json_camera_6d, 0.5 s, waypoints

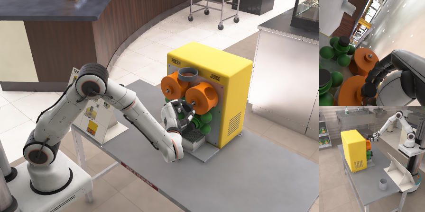R 128 11 1483, 69 -40 60, -71 -55 45, 33, tips 22 37 176, 34 92 179, 9 91 177, -15 61 79, -31 59 72. Base. Camera 1135, -1 -83 -56
{"arm": {"position": [0.128, 0.011, 1.483], "rotation": [-0.148, 0.735, 0.662, -0.707, -0.547, 0.448], "gripper": 0.033, "thumb": [0.022, 0.037, 0.176], "index": [0.034, 0.092, 0.179], "middle": [0.009, 0.091, 0.177], "ring": [-0.015, 0.061, 0.079], "little": [-0.031, 0.059, 0.072]}, "base": [0.000, 0.000, 0.000]}

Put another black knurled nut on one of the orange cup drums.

{"arm": {"position": [0.137, 0.004, 1.490], "rotation": [-0.141, 0.733, 0.665, -0.708, -0.544, 0.450], "gripper": 0.018, "thumb": [0.023, 0.052, 0.173], "index": [0.032, 0.083, 0.176], "middle": [0.009, 0.085, 0.175], "ring": [-0.014, 0.061, 0.079], "little": [-0.031, 0.059, 0.072]}, "base": [0.000, 0.000, 0.000]}
